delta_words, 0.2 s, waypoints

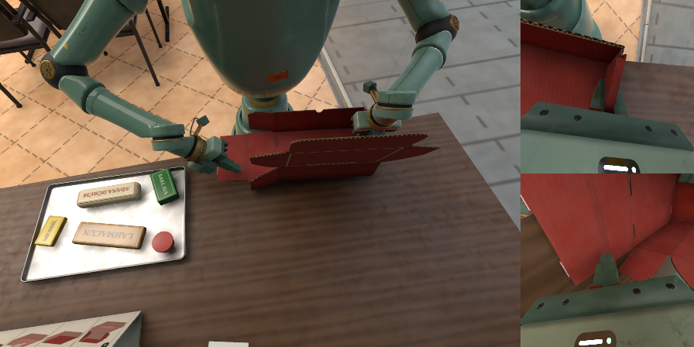R -101 651 397, 67 74 2, 74 -67 2, 0. L 274 654 509, -1 93 36, 100 0 3, 9. Base. Camera 1482, -4 86 50, 100 5 0

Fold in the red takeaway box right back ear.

R left 3 near 17 L down 6 away 3 tipaway 2 close 7
